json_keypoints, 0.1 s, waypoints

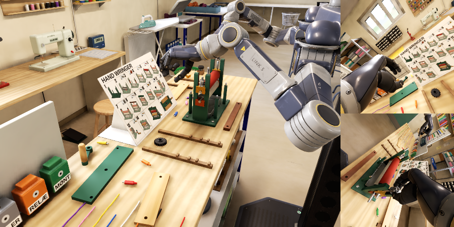R 470 -170 257, 26 -1 -97, 0 100 -2, 14, tips 15 33 124, 21 63 125, 4 61 125, -13 57 121, -27 58 109. L 489 356 314, 43 0 -90, -90 0 -43, 24, tips 15 -27 124, 23 -66 125, 6 -67 125, -10 -40 66, -21 -39 60. Base. Camera 158 1096 600, 37 -81 -47, -91 -41 0
{"right": {"points": [438.9, -168.2, 372.5, 470.1, -187.1, 256.8, 470.0, -152.7, 256.3], "thumb": [14.5, 32.6, 124.3], "index": [21.3, 63.0, 125.4], "middle": [3.7, 61.1, 125.2], "ring": [-12.9, 57.4, 121.5], "little": [-27.1, 58.4, 108.8]}, "left": {"points": [438.1, 355.3, 422.2, 469.1, 355.9, 304.2, 509.4, 355.7, 323.2], "thumb": [15.1, -27.1, 124.3], "index": [23.3, -66.2, 125.2], "middle": [5.8, -66.9, 125.3], "ring": [-9.6, -40.0, 66.0], "little": [-21.1, -39.0, 59.6]}, "base": [0.0, 0.0, 0.000]}

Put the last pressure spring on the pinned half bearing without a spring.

{"right": {"points": [440.1, -168.5, 348.6, 470.5, -180.7, 232.7, 470.5, -160.3, 232.4], "thumb": [15.8, 40.0, 122.2], "index": [21.0, 57.8, 123.5], "middle": [4.1, 59.1, 124.4], "ring": [-12.8, 56.3, 121.2], "little": [-27.2, 59.3, 108.9]}, "left": {"points": [439.6, 355.0, 422.5, 469.3, 355.4, 304.1, 510.4, 354.7, 323.0], "thumb": [15.1, -26.8, 124.2], "index": [23.3, -66.8, 125.3], "ring": [-9.7, -40.6, 65.2], "little": [-20.9, -39.0, 59.6]}, "base": [0.6, -0.8, 0.000]}
